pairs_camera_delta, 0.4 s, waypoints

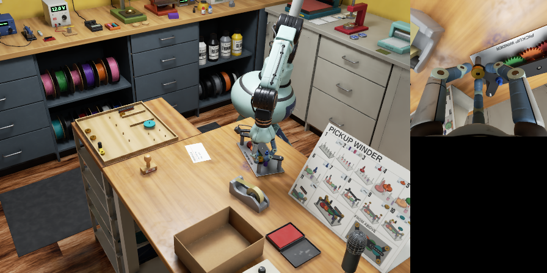R 209 78 1559, 0 83 56, 60 -44 67, 30, tips 0 -23 147, 20 12 146, -20 11 146. Base. Camera 1824, 1 -83 -56

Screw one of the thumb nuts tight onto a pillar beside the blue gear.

position x=+0 y=+1 z=+0 rotation rx=+0.1 ry=+0.1 rz=+0.1 grip=-10 thumb thumb_x=+0 thumb_y=+6 thumb_z=-1 index index_x=-4 index_y=-2 index_z=+0 middle middle_x=+4 middle_y=-2 middle_z=+0 | base forward=+0 left=+0 turn_left=+0.0
